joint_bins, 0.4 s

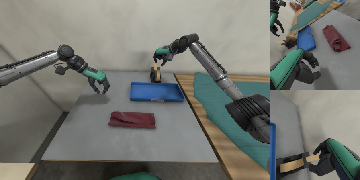R joints 71 40 -38 82 57 -65 -22, 706 -245 152, 34 -15 -93, 74 65 17, 18, tips 15 24 125, 15 70 125, 6 44 74, -10 40 66, -22 39 59. L joints 93 43 -81 81 116 -74 -55, 544 119 83, -9 0 -100, 1 100 0, 14, tips 15 -32 124, 23 -61 125, 6 -62 125, -10 -40 66, -22 -39 59. Torso joints 182. Base. Camera 177 -11 430, 71 -11 -69, -12 -99 3

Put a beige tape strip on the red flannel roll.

141 110 125 104 95 118 184 48 128 128 128 128 128 128 128 128 128 128 128 128 128 128 128 128 128 128 128 128 128 128 39 128 128 128 128 128 128 128 128 128 128 128 128 128 128 128 128 128 128 128
